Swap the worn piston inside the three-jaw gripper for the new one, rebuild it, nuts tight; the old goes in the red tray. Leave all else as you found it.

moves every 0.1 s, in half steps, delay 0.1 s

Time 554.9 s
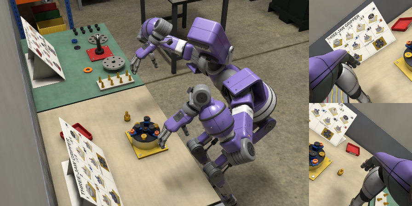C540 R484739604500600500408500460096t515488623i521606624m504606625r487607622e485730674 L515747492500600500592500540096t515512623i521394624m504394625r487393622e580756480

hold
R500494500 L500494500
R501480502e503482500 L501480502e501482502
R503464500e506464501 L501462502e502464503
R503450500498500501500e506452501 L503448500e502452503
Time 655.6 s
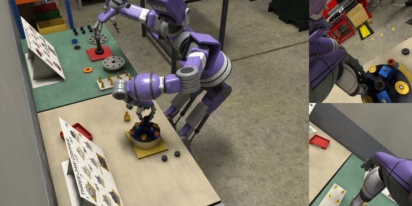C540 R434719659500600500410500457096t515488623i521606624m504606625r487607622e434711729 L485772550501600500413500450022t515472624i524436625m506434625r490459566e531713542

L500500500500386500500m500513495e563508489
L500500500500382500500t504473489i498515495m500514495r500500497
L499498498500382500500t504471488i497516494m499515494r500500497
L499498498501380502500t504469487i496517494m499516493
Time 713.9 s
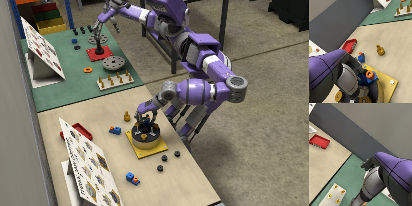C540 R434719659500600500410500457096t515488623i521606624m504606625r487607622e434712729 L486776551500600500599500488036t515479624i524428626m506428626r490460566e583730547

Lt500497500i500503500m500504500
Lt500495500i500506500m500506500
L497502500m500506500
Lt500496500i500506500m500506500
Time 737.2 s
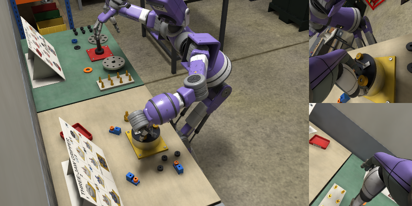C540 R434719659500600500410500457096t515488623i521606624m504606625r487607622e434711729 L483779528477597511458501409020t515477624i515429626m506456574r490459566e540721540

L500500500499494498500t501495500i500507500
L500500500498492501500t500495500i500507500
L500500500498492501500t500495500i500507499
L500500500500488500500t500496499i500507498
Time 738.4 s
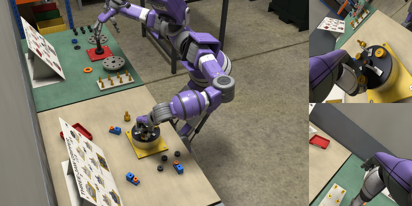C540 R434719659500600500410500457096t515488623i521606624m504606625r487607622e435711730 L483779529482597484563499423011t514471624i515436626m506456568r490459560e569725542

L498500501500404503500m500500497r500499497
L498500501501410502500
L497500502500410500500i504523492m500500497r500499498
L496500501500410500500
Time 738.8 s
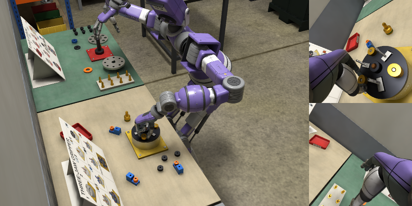C540 R434719659500600500410500457096t515488623i521606624m504606625r487607622e434711729 L482779529495597476598499479011t514471624i515436626m506456565r490458557e580729546

L497500500498408501500
L497500500498402501500t504479493m500499499
Re502500499 L496500498497396500500e430476476
L496500498499390498500
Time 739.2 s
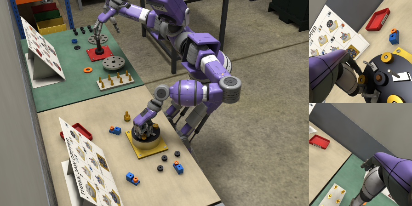C540 R434719659500600500410500457096t515488623i521606624m504606625r487607622e434711729 L482779529510597478590500543011t514471624i517436626m506455563r490457556e576727544

Re501500502 L498500497499384498500e386458478
L498500497499384498500
L499498496499384498500t506479493
L499500496499384498500e386476503
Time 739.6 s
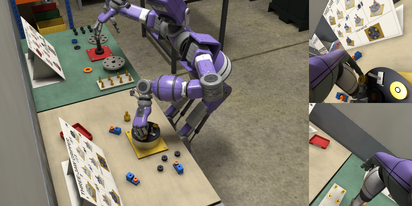C540 R434719659500600500410500457096t515488623i521606624m504606625r487607622e434711729 L482779528522597493532500595011t514471624i517436626m506455563r490457556e556721540

L499500496500384497500
L500500497499386496500e407484514
L500500497500404497500e430484514
L500500500499448498500
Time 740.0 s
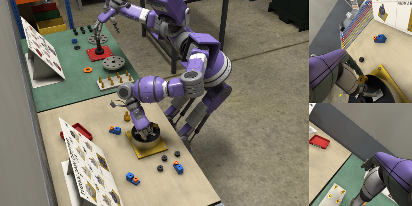C540 R434719659500600500410500457096t515488623i521606624m504606625r487607622e434711729 L482779528521597511454500589011t515471624i517436626m506455563r490457556e536717541

hold
hold
Lt506479493
L498500501502502499500t503488497i500513496
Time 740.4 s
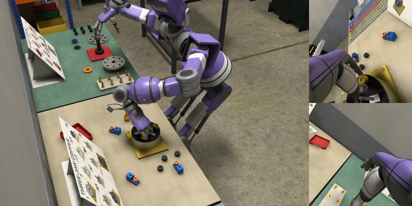C540 R434719659500600500410500457096t515488623i521606624m504606625r487607622e434711729 L482779528520597514441500581011t515471624i517436626m506455563r490457556e531716542

L498498501500504500500t500499500i500501500
L498496501500512500500t499501500i500499500
L498494501500522500500t499502500i501499500
L498494501500544500500t500502500i501499500e523488497
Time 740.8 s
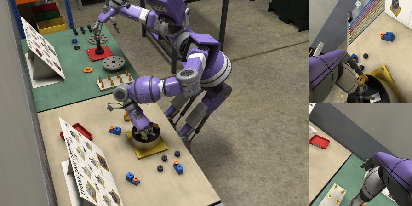C540 R434719659500600500410500457096t515488623i521606624m504606625r487607622e434711729 L482778528521597513446500584014t515473624i517433626m506455563r490457556e532716542

L500496503500578500500t500503500i501499500
L501496504500604500500t500505500i500495499m500501504r500501503
L502498506500612500500t500503500i499496499m500502507r500501505
L501500504500614500500i498497499m500502508r500501505
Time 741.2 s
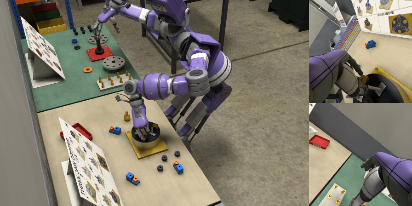C540 R434719659500600500410500457096t515488623i521606624m504606625r487607622e434711729 L482777529525597500501500600019t515477624i517430626m506456565r490458558e541715540

L501500504500612500500i498500500m500500506r500501505
L504500505501614502500m500499504r500501505
L505500503501614502500m500499503
L506500501501610502500
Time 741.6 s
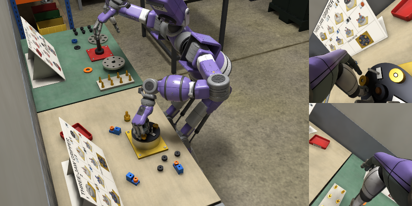C540 R434719659500600500410500457096t515488623i521606624m504606625r487607622e434711729 L482777529518597482573499568020t515477624i515429626m506456573r490459564e563722541

L504500499501602502500
L506502498501596502500
L506502498503592500500r500501501
L505500496503590500500
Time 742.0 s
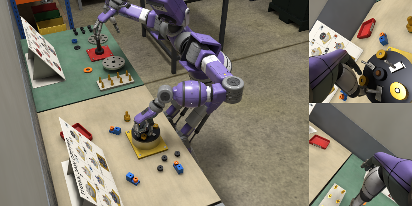C540 R434719659500600500410500457096t515488623i521606624m504606625r487607622e434711729 L483777529501597474600499502020t515477624i515429626m506456574r490459565e579729545

L505500496503592500500
L502500496501592502500
L502500496501596502500
L502500496503604500500
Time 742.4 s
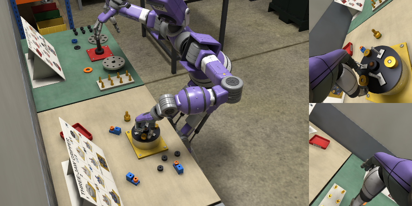C540 R434719659500600500410500457096t515488623i521606624m504606625r487607622e434711729 L483777529486597480581499441020t515477624i515429626m506456574r490460566e578728545

L501498494502612499500e406470474
L499498496500614500500
Re501498502 L499502496500614500500e382474486
L499508496499616498500
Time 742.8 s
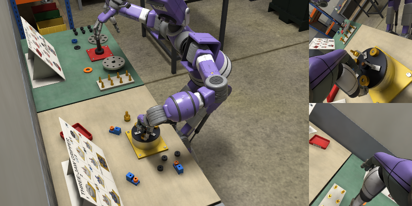C540 R434719659500600500410500457096t515488623i521606624m504606625r487607622e435711729 L483777529475597496516500401020t515477624i515429626m506456574r490460566e561723540

L498508494499604498500
L500508497500566497500
hold
L502502499
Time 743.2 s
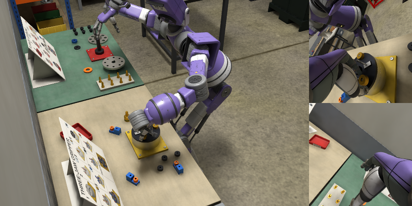C540 R433719659500600500410500457096t515488623i521606624m504606625r487607622e435711730 L483778528477597511458501409020t515477624i515429626m506456574r490460566e540721540

hold
Lt500497500i500504500
L500500500499498498500t500495500i500506500
L500500500499496498500i500506500
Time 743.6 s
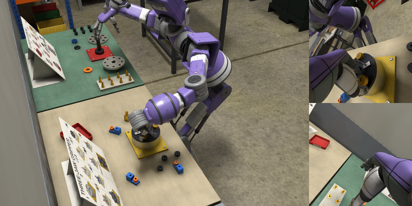C540 R434719659500600500410500457096t515488623i521606624m504606625r487607622e435711730 L483779528477597511458500409017t515476624i515431626m506456574r490460566e540721540

L502498499500494500500t500496500i500506500
L500498500500492500500t499500500i500502500
L500500500500486500500t500492498i501510497m500500499r500499498e513494497
L500500503500474500500t502484495i503518494m500500497r501500497
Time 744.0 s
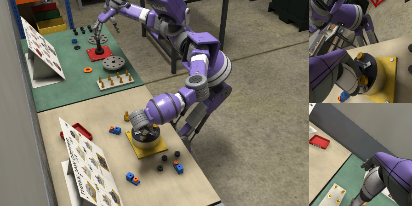C540 R434719659500600500410500457096t515488623i521606624m504606625r487607622e435711730 L483778528477597509463500407013t515473625i515434626m506456574r490460566e541721540

L501500502500440500500t503479493i504522492
L501500502500406500500m500500497r500500497
L502500503498388501500t503479493m500500497r500500497
L502500503498384501500i502522492m500500497r500500497
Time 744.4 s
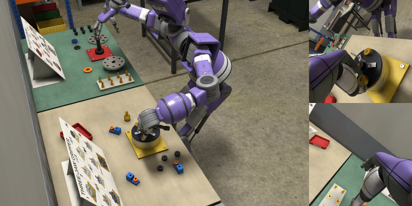C540 R434719659500600500410500457096t515488623i521606624m504606625r487607622e435711730 L482779528476597497511500401011t514471624i517435626m507456571r490460562e552722539

L502500503501388502500m500500497r500500497
L500500503501392502500
L500500503501398502500t505480494m500500497r500499497
L500500503498404501500
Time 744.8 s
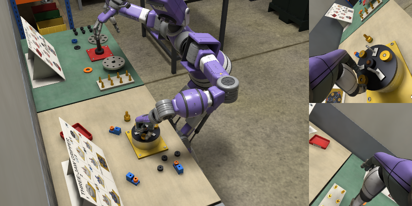C540 R434719659500600500410500457096t515488623i521606624m504606625r487607622e435711730 L482779529485597481578499437011t514471624i516436625m507456567r490460559e574726543

L500500503498410501500m500500497r500499498e530514515
L497502502500412500500
L497502502500410500500
L497500502498408501500t505479493m500499498r500499499
